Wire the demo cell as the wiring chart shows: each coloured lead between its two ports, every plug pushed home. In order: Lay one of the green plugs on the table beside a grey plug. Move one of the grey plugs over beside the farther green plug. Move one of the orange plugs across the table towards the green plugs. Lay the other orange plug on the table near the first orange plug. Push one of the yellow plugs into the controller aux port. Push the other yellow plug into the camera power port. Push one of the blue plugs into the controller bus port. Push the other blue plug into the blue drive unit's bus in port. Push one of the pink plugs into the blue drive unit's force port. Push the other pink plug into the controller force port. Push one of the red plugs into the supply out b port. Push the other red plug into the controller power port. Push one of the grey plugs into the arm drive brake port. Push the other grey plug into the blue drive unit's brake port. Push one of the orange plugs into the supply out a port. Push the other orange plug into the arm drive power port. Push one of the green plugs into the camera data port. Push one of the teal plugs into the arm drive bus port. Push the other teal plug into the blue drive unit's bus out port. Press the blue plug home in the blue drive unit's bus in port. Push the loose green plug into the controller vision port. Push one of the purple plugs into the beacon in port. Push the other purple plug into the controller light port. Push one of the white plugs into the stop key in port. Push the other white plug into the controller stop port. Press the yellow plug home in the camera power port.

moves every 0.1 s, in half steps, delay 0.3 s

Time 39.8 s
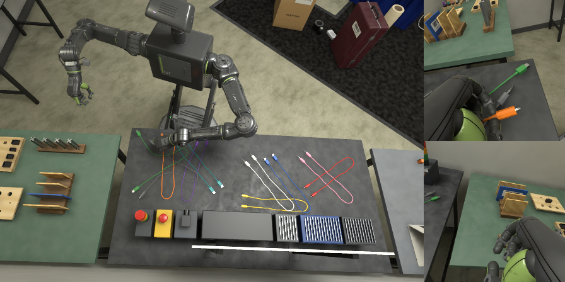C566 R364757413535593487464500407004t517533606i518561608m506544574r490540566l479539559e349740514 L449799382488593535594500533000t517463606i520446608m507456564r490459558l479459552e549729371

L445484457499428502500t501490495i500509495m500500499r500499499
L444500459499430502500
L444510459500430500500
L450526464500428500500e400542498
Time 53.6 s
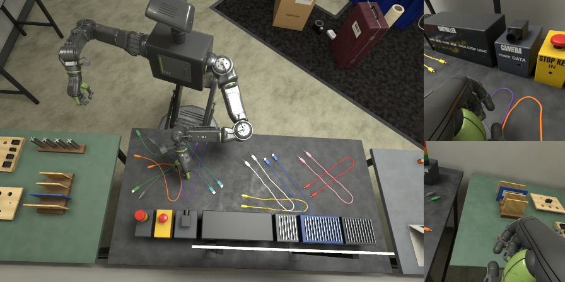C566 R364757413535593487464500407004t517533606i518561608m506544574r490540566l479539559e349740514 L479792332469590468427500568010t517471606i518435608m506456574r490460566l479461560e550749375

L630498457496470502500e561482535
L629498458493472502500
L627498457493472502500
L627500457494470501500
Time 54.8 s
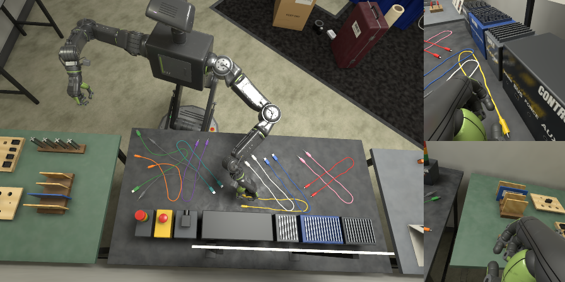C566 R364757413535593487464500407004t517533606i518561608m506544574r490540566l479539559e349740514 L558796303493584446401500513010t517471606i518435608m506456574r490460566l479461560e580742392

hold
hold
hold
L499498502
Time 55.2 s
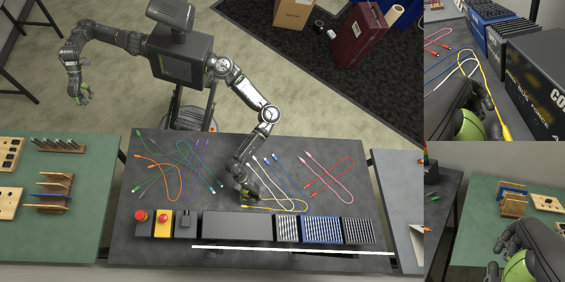C566 R364757413535593487464500407004t517533606i518561608m506544574r490540566l479539559e349740514 L562800302494584446401500512010t517471606i518435608m506456574r490460566l479461560e580744393

hold
L499498502
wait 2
L496512482503500500500t500497500i500504500
L491528463506500499500t500498499i500502499l500500499
L488546457507500501500t501495498i501505498m500500498r500499498l500499498
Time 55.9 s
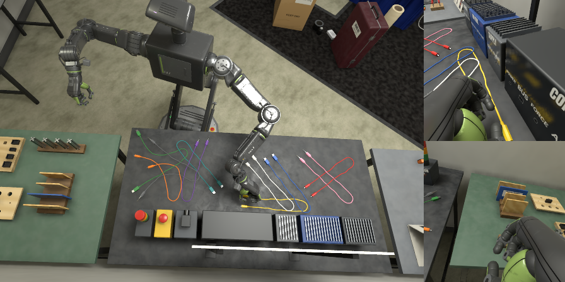C566 R364757413535593487464500407004t517533606i518561608m506544574r490540566l479539559e349740514 L561800302494584446401500512010t517471606i518435608m506456574r490460566l479461560e580744393

L490554464507500501500t500500499i500502499m499500500r500499500l500499500
L493550479t501497499i501504499m500500499r500500498l500500499
L498538493501500498500t500500501i500500501m500500501r500500501l500500501
L502518501t500499500i500502500
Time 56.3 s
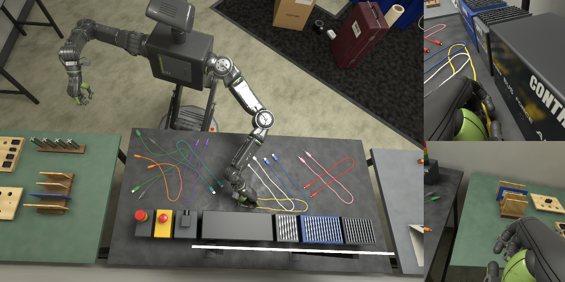C566 R364757413535593487464500407004t517533606i518561608m506544574r490540566l479539559e349740514 L560808295494586449401500512005t518467605i518439607m506456573r490460565l479461559e573747388

Lt499501501i499498501m500500502
Lt500501501
Lt500501501m500500503
hold
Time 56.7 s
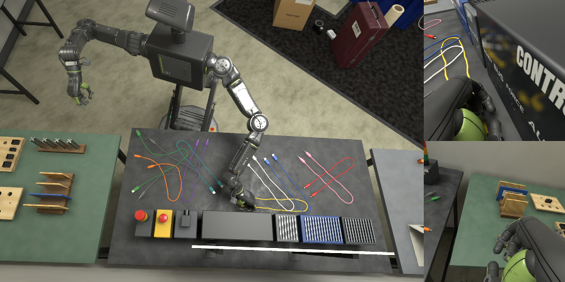C566 R364757413535593487464500407004t517533606i518561608m506544574r490540566l479539559e349740514 L559814293495587451401500512003t518466605i518440607m506457572r490460566l479461559e568751385

Lm500499503
hold
L502506501
hold
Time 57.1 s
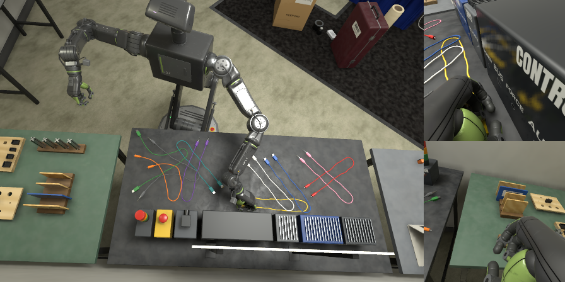C566 R364757413535593487464500407004t517533606i518561608m506544574r490540566l479539559e349740514 L559814293495587451401501512004t518467606i518439607m506457573r490460566l479461560e568751385

Lm499499503
L500504503
L501500508502498501500
L502498514504496501500
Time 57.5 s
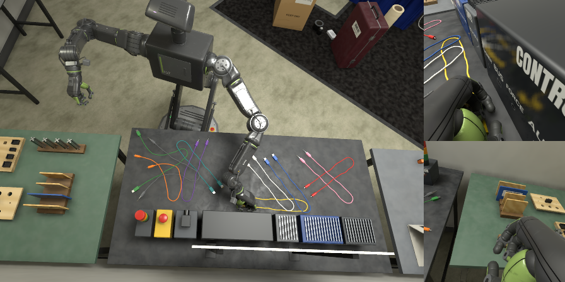C566 R364757413535593487464500407004t517533606i518561608m506544574r490540566l479539559e349740514 L559814293495587451401501512005t518467607i518438608m507457573r490460566l479461560e568751385

L503500522510492500500
L502500527511490499500i500501500e500492497
L501500528511490499500e500490497
L502494524510492500500m500500499
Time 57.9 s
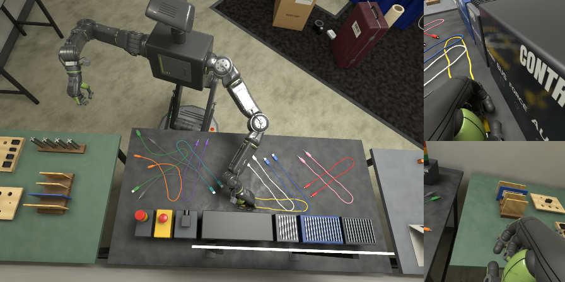C566 R364757413535593487464500407004t517533606i518561608m506544574r490540566l479539559e349740514 L559814295496588453400500510005t518467607i518438608m506456575r490460566l479461560e568751385

L502476514
L502462507502506501500
L505466504500524500500
L506476502500542500500
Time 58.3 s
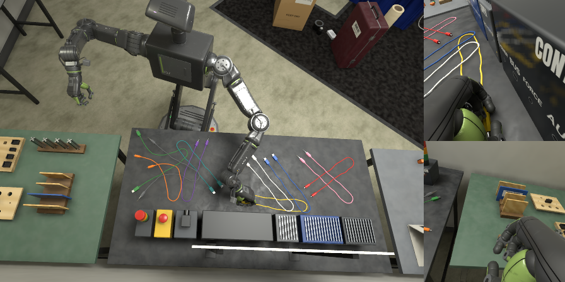C566 R364757413535593487464500407004t517533606i518561608m506544574r490540566l479539559e349740514 L559813300499592460400500503005t518467607i518438608m506456575r490460566l479461560e568749385

L509478505500560500500
L512478507500574500500
L520480510501586498500
L522484514500586500500
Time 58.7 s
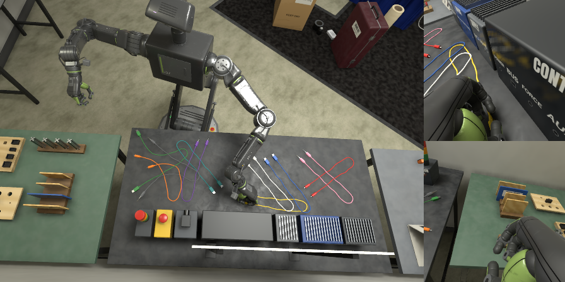C566 R364757413535593487464500407004t517533606i518561608m506544574r490540566l479539559e349740514 L560807301490592462403500525005t518467607i518439608m506456575r490460566l479461560e575746389

L520490513500574500500e536466538
L515496509500558500500
L514498508499552502500
L514502508498548499500
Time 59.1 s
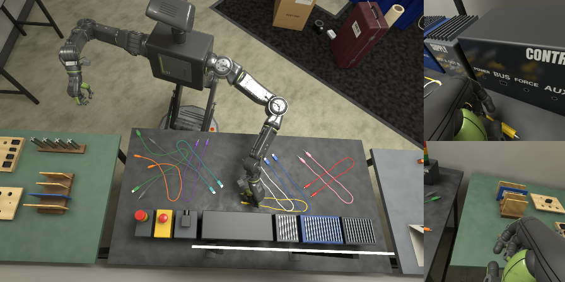C566 R365757413535593487464500407004t517533606i518561608m506544574r490540566l479539559e349740514 L563804304471593475435500576005t518467607i518439608m506456575r490460566l479461560e588739401

L515504507498544499500
L511504506498542499500
L508506506498542499500
L505508504500540500500
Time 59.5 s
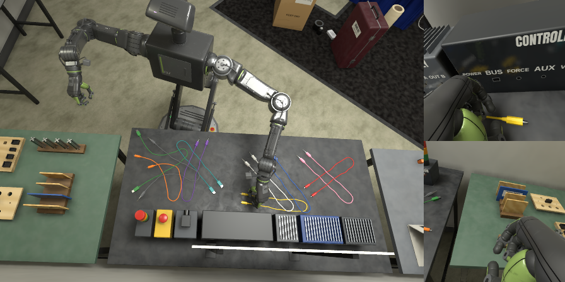C566 R364757413535593487464500407004t517533606i518561608m506544574r490540566l479539559e349740514 L565805306464593488468500595005t518467607i518439608m506456575r490460566l479461560e591736405

L500506503500534500500
L496502502497520500500
L499500502498508499500
hold
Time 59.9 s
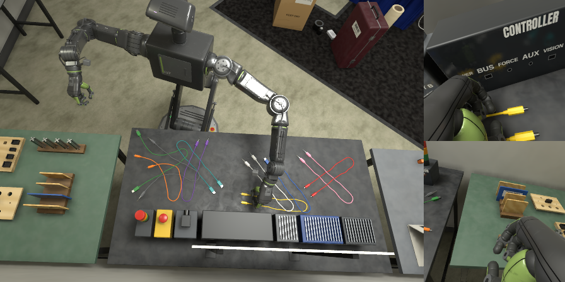C566 R365757413535593487464500407004t517533606i518561608m506544574r490540566l479539559e349740514 L567807307462593499497500600005t518467607i518439608m506456575r490460566l479461560e589738403

L499496502500500500500
L496500499500502500500
L487506490501508493500
L479516481500514487500
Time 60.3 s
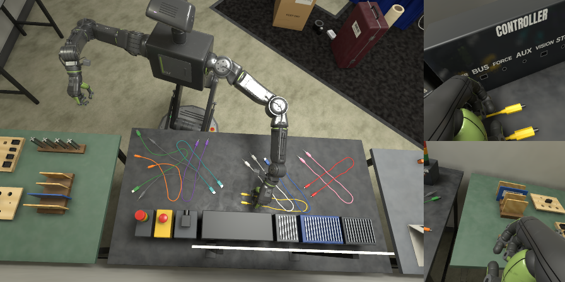C566 R365757413535593487464500407004t517533606i518561608m506544574r490540566l479539559e349740514 L567807307463593501503500600005t518467607i518439608m506456575r490460566l479461560e588740402

L478522480498518486500
L484528488499518489500
L492528494499510492500
L499522502
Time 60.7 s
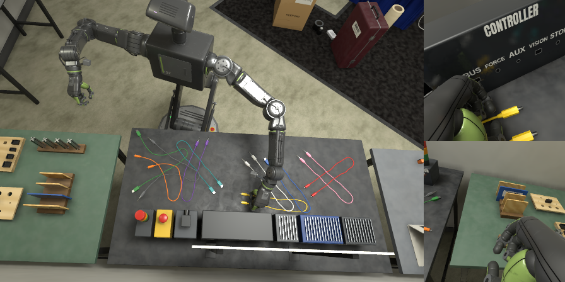C566 R365757413535593487464500407004t517533606i518561608m506544574r490540566l479539559e349740514 L564810304468595503511500599005t518467607i518439608m506456575r490460566l479461560e586742399

L500510503
hold
hold
hold
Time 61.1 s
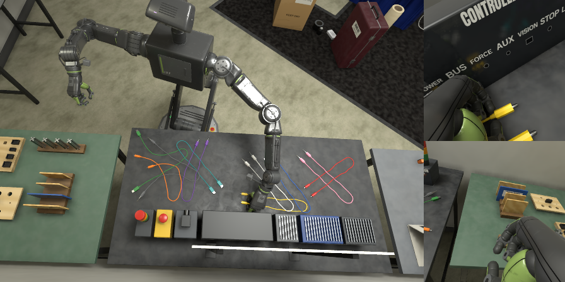C566 R364757413535593487464500407004t517533606i518561608m506544574r490540566l479539559e349740514 L563815303473596505517500599005t518467606i518439608m506456575r490460566l479461560e581745395

L500502500t499500500
hold
hold
Lt499496500i500505500
hold
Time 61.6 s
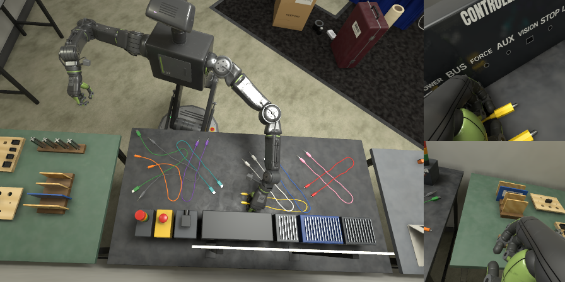C566 R364757413535593487464500407004t517533606i518561608m506544574r490540566l479539559e349740514 L563815303473596505517500599005t518467606i518439608m506456575r490460566l479461560e581746395

hold
Li500505500
Lt500500501
Lt500502500i500501499m500500499
